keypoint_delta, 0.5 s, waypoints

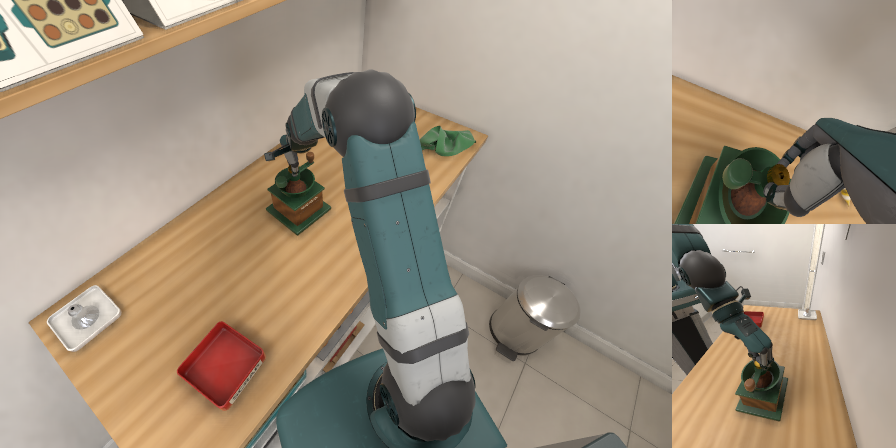R -119 624 694, 0 100 0, -35 0 94, 11, tips 16 28 123, 16 65 125, 6 44 71. Camera 803, 0 78 62, 100 0 0

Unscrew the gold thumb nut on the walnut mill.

R500500500496500510504500489t496520495i506481494m500500500
